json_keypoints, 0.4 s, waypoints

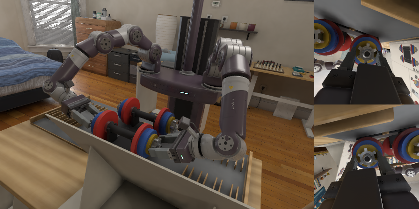R 537 -141 82, 0 94 -34, -100 0 0, 57. L 534 134 83, -6 -90 -43, 99 0 -14, 58. Base. Camera 979 330 455, -81 -39 -43, -47 88 9
{"right": {"points": [537.7, -253.6, 122.9, 575.9, -140.8, 81.7, 498.8, -140.9, 81.9]}, "left": {"points": [541.4, 241.4, 134.9, 572.2, 133.6, 77.1, 495.0, 133.7, 88.3]}, "base": [0.0, 0.0, 0.000]}

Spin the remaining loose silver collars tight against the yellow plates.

{"right": {"points": [536.3, -253.1, 123.0, 553.0, -140.5, 81.7, 520.5, -140.4, 81.7]}, "left": {"points": [541.8, 240.8, 134.6, 553.0, 132.9, 79.9, 515.3, 132.9, 85.2]}}
